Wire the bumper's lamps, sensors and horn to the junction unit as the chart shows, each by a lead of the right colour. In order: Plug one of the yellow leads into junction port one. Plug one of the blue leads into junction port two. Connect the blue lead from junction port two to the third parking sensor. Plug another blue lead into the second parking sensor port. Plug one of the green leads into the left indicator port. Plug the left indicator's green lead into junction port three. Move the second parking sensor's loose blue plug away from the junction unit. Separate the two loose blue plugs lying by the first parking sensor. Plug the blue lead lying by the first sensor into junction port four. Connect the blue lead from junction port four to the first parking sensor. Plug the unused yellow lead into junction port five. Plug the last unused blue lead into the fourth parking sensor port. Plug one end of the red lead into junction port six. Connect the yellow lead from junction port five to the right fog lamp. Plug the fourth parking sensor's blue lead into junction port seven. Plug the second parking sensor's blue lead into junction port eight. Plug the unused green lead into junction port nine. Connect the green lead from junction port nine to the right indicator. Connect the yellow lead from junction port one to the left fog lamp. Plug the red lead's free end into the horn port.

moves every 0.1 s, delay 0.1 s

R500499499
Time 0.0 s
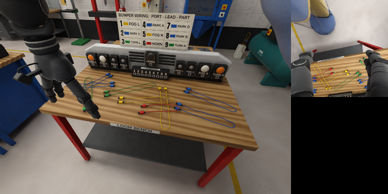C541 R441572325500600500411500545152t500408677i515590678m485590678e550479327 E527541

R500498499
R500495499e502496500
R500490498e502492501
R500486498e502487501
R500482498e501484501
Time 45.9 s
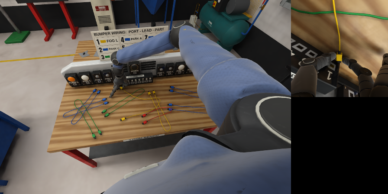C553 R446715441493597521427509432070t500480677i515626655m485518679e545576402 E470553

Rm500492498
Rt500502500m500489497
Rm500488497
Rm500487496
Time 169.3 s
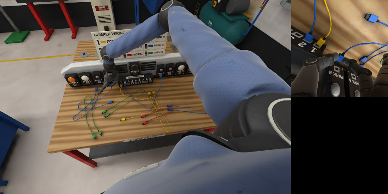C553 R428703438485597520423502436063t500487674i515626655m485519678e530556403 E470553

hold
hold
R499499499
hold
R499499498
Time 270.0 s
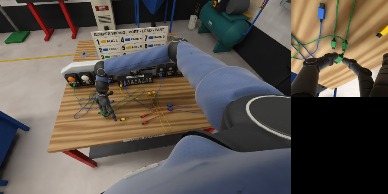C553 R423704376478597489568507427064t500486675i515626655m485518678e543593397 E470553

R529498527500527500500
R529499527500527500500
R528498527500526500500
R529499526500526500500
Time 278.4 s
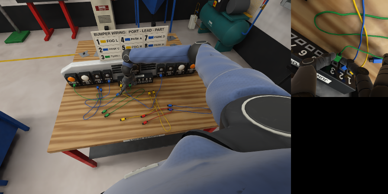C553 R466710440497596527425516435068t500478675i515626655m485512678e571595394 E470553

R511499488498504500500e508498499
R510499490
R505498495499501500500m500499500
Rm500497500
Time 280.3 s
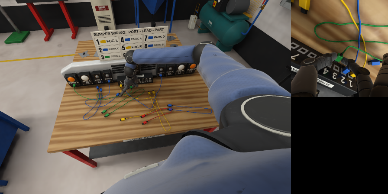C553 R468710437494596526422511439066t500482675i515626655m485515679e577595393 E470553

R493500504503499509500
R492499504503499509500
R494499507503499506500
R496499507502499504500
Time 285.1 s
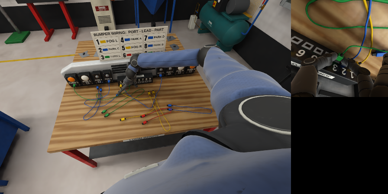C553 R463710444482591538422511439065t500482675i515626655m485514679e582598391 E470553

Rm500494498
Rm500497497
Rm500502498
R499500499500501499500m500505499
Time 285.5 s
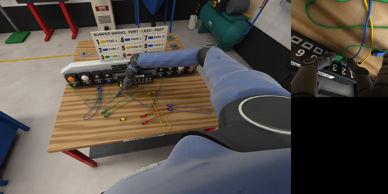C553 R463710444482591538422511438066t500481675i515626655m485513679e582598391 E470553

R499500495500502499500m500505498
R498500494500502500500m500503498
R498500499500500500500m500502499
R498499504500498499500m500501502
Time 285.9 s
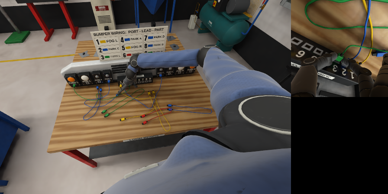C553 R463711443483591539421511440066t500482675i515626655m485515676e582598391 E470553

R498498504m500497502
Rm500492501
R499500501m500492501
Rm500492501
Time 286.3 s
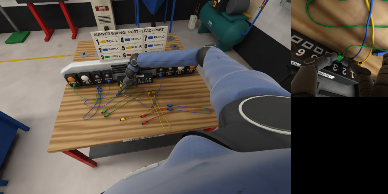C553 R463710445483591538422511439066t500482675i515626655m485514678e581598392 E470553

R500501500m500494501
R500501496m500495500
R501501493m500497498
R503501490m500502498
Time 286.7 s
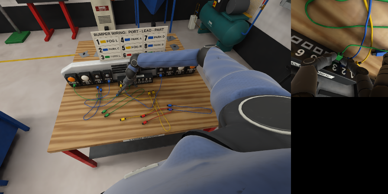C553 R463710444483591538422511439067t500480676i515626655m485512680e582598391 E470553

R505500487500501500500m500507499
R508498486499503500500m500508499e506498499
R511498486499503500500m500498499
R512499487499504500500t500503501m500492499
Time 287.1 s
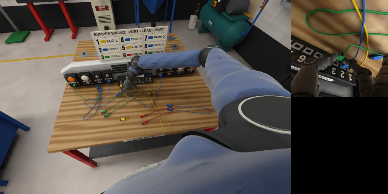C553 R466711439483591538420510441066t500484674i515626655m485520678e584598390 E470553

R510500489498503500500m500491499
R505498495t500502501m500497500
Rm500501500
R499499498
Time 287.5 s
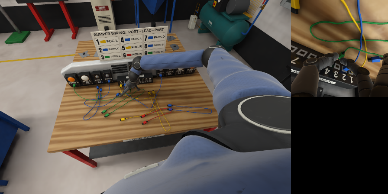C553 R469711436484592537418509443060t500486675i515626655m485512678e587598389 E470553

Rm500502500
hold
hold
R497498493500496500500
R491498485500491499500
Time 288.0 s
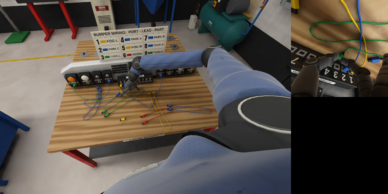C553 R469711436485592537418509443061t500487675i515626655m485514678e587598389 E470553

R485498475500484499500
R480498467499479499500
R478498464499476499500
R476497463499475499500e496498502
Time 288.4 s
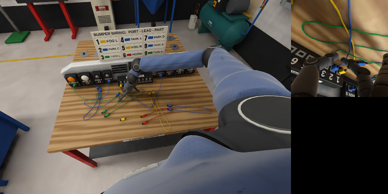C553 R463711427478592532432510427061t500487675i515626655m485514678e587598389 E470553

R476497463499475499500e494497503
R475497464499474499500e491497504
R475498465499474499500e488498504
R474498467499473499500
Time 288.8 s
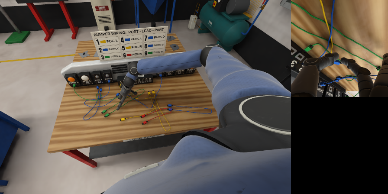C553 R453710411470593522464510407061t500487675i515626655m485514678e584597391 E470553

R473497470499473499500
R473498471500473498500
R472498471500473498500
R471498472500472498500
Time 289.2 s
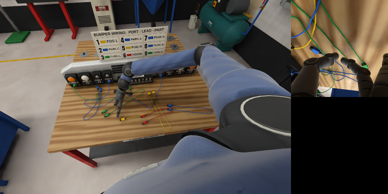C553 R442710398466594508504510401061t500487675i515626655m485514678e576596393 E470553

R470497474500472498500
R471497474500473498500e462495507
R470497474500473499500e460493507
R470497474501472499500
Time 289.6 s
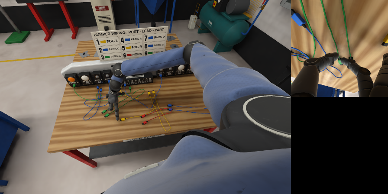C553 R430710386468595495544510411061t500487675i515626655m485514678e561595396 E470553

R471497474501472498500
R471498473501472498500
R470498473501472499500
R470498473501473499500
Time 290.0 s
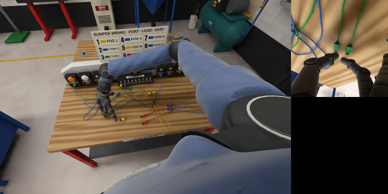C553 R418709375474595484576510436061t500487675i515626655m485514678e542592398 E470553

R470497473502473499500
R470497472502473499500
R471498470502472499500
R471497470502473500500e445486490
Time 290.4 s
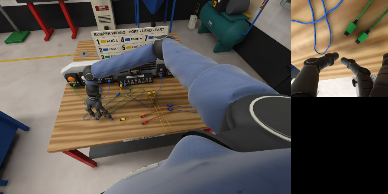C553 R406709364483596477596510472061t500487675i515626655m485514678e521588396 E470553

R471497469502473500500e445487487
R472497469502473500500
R472498469501473500500
R473498470502474500500
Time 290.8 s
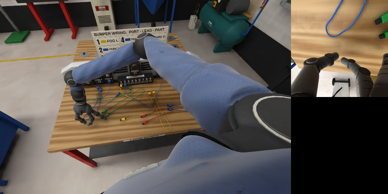C553 R394708351493596474599510513061t500487675i515626655m485514678e499583391 E470553

R477500472502478500500
R482502476501483500500
R490507481501490500500
R495512484501496500500
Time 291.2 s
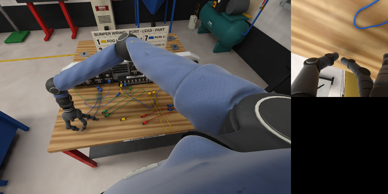C553 R385709340502597475589510545061t500487675i515626655m485514678e481580383 E470553

R499514489500499500500
R500512494
R500507497
R500502498
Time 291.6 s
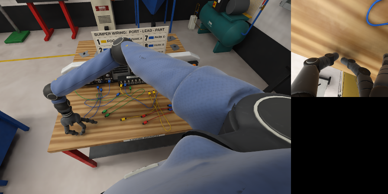C553 R384715336503597475587510548061t500487675i515626655m485514678e477583380 E470553

hold
hold
Rt500489501m500508500
hold
Rt500491501
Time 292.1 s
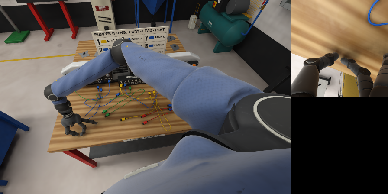C553 R384715336503597475587510548063t500485675i515626655m485516678e477584380 E470553

hold
hold
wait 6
R500500499
hold
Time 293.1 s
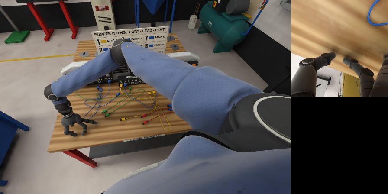C553 R384715336503597475587510548075t500476676i515626655m485522678e477584380 E470553

hold
hold
R498488498
R495477498
R490473498
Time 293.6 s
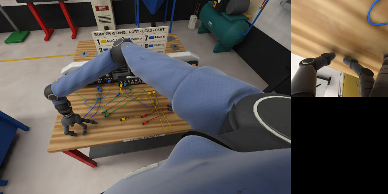C553 R383714336503597475587510548075t500476676i515626655m485522678e477583380 E470553

R488478498
R491487498
hold
hold
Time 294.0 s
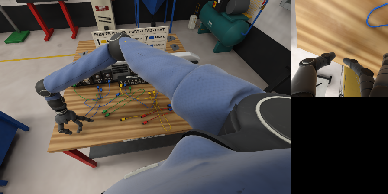C553 R379705336503597476587510548075t500476676i515626655m485522678e475578380 E470553

R500499499
R501500498
R505504497500502500500
R509508496501503500500
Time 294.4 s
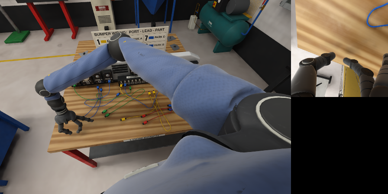C553 R380706335503597475587510548075t500476676i515626655m485522678e475578380 E470553

R507506497501503500500
hold
hold
hold
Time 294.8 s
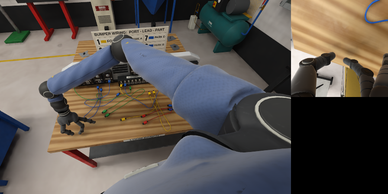C553 R382708335502597476589509545075t500476676i515626655m485522678e477580381 E470553

R504493495500497500500
R509487491500493500500
R518488495500486500500
R526492500500479500500
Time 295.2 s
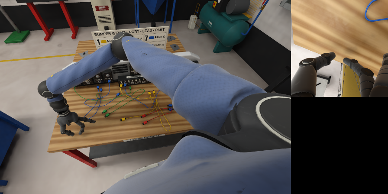C553 R385705333503597476585510551075t500476676i515626655m485522678e478578382 E470553

R531494503500474500500
R534494504500471500500
R535494504500470499500
R535494504500470499500
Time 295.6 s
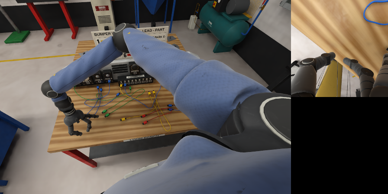C553 R399703335511597479559510580075t500476676i515626655m485522678e480571385 E470553

R534494503500470499500
R534494504500470499500
R535494503500471499500
R535494504500471499500
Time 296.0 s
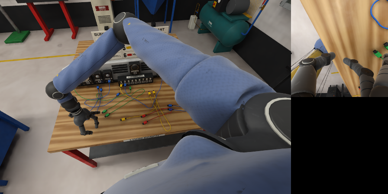C553 R414701338519597487518510598075t500476676i515626655m485522678e482561387 E470553

R534494504500471499500e501478502
R531494503500474499500e503480502
R524495502500479499500e503485501
R517497501500485499500e501492501
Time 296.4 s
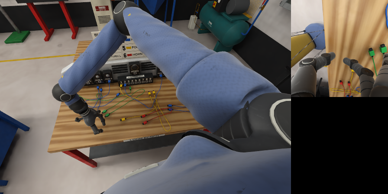C553 R428699340523597495479510597075t500476676i515626655m485522678e484553389 E470553

R509498500500492499500e500495502
hold
hold
hold
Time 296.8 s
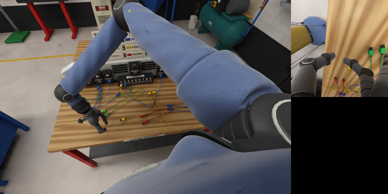C553 R431698341524597498468510594075t500476676i515626655m485522678e484549389 E470553

R493500498500506500500
R485501497500513500500
R476503497500519500500
R470505497500524500500
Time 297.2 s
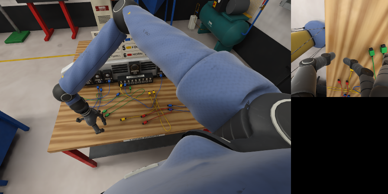C553 R427699340524597494481511598075t500476676i515626655m485522678e483551389 E470553

R467506495500527500500
R467506495501528500500
R466505495501528501500
R466505496500528501500
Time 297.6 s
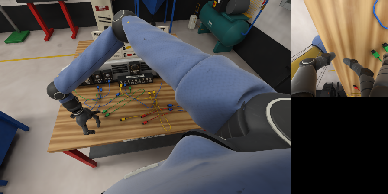C553 R413702338521597486520510597075t500476676i515626655m485522678e481559387 E470553

R466506496500528501500
R466506496501528500500
R466506495501528500500
R466506495500528501500
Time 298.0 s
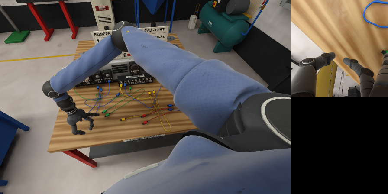C553 R399704337513597479558509581075t500476676i515626655m485522678e479569385 E470553

R468506495500527501500
R471506496501524501500
R477504496501519501500
R484502496500514501500
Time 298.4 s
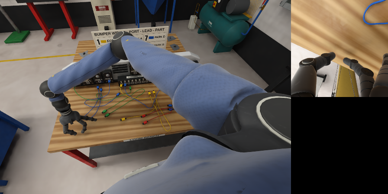C553 R385707335505597476584509553075t500476676i515626655m485522678e477577382 E470553

R492501498
R497500499501502500500
hold
hold
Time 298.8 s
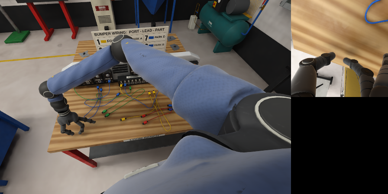C553 R382708335502597476589509545075t500476676i515626655m485522678e477580381 E470553

R504492494500497501500
R509487491500494501500
R518488495500486500500
R526492500500478499500
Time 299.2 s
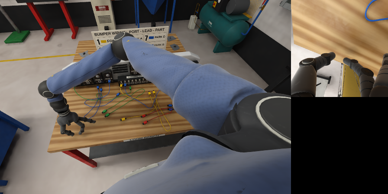C553 R385705333503597476586510551075t500476676i515626655m485522678e478579382 E470553

R531494503500473500500
R533494504500472500500
R535494504500471499500
R535494504500470499500
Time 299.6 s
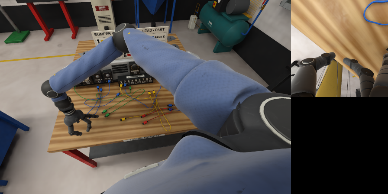C553 R399703335511597479559510580075t500476676i515626655m485522678e480571385 E470553

R535494504500470499500
R535493504500470499500
R535494503499471499500
R535494503500471499500
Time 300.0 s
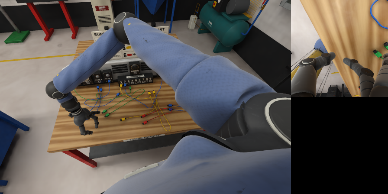C553 R414700338519597486519510598075t500476676i515626655m485522678e482561388 E470553

R534494504500471499500e501478502
R530494503500473500500e502478502
R524495502500479500500e502484502
R518497501500486499500e502491501
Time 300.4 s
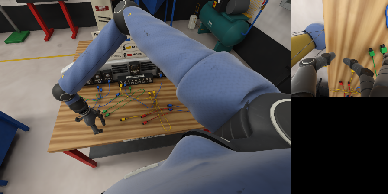C553 R428699340523597495478510597075t500476676i515626655m485522678e484552389 E470553

R509497500500493499500e500497501
hold
hold
hold
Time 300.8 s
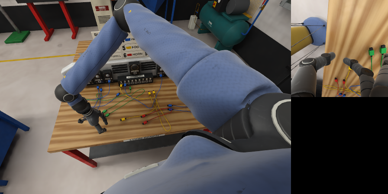C553 R431698340524597497469510595075t500476676i515626655m485522678e484549390 E470553

R503499503500506500500
R507499508500514500500
R511499514499522500500
R513499518499528500500
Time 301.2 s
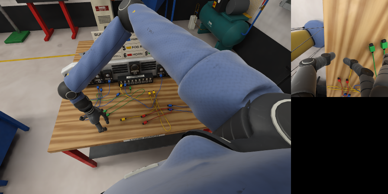C552 R434698343523597494482511598075t500476676i515626655m485522678e488550392 E470553

R514499520499531500500
R514499520498532500500
R515499520498532501500
R514498520499532501500
